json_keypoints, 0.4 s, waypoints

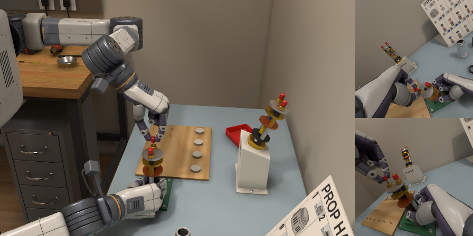R 537 -107 864, 5 93 -36, 99 -1 12, 7, tips 22 32 124, 17 64 125, 7 44 73, -10 40 64, -22 40 58. L 538 -81 983, 2 0 -100, -100 0 -2, 0, tips 15 -36 124, 16 -58 125, 6 -45 63, -10 -42 56, -22 -42 51. Base. Camera 677 -840 1475, -9 86 -50, 99 11 1
{"right": {"points": [531.3, -218.4, 907.4, 524.0, -106.6, 862.2, 550.6, -106.8, 865.5], "thumb": [22.0, 32.1, 123.9], "index": [17.3, 63.8, 124.8], "middle": [6.6, 43.9, 72.9], "ring": [-9.8, 40.5, 64.2], "little": [-21.7, 39.6, 57.8]}, "left": {"points": [535.1, -81.0, 1102.9, 527.6, -81.3, 982.8, 547.8, -81.3, 983.2], "thumb": [14.7, -36.4, 124.1], "index": [15.9, -58.0, 125.5], "middle": [6.5, -45.3, 62.5], "ring": [-9.8, -42.1, 56.2], "little": [-21.8, -41.6, 51.0]}, "base": [0.0, 0.0, 0.000]}

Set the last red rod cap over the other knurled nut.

{"right": {"points": [531.9, -217.3, 895.2, 522.0, -106.4, 848.1, 551.1, -106.4, 851.0], "thumb": [15.2, 30.3, 124.0], "index": [15.3, 63.4, 124.9], "middle": [6.6, 43.9, 73.0], "ring": [-9.8, 40.5, 64.1], "little": [-21.2, 39.8, 57.2]}, "left": {"points": [538.4, -81.2, 1094.0, 530.4, -81.5, 973.8, 551.0, -81.5, 974.2], "thumb": [16.7, -49.0, 119.7], "index": [17.8, -45.8, 121.3], "ring": [-10.0, -41.9, 56.3], "little": [-21.4, -41.2, 51.5]}, "base": [-0.1, 0.0, 0.000]}
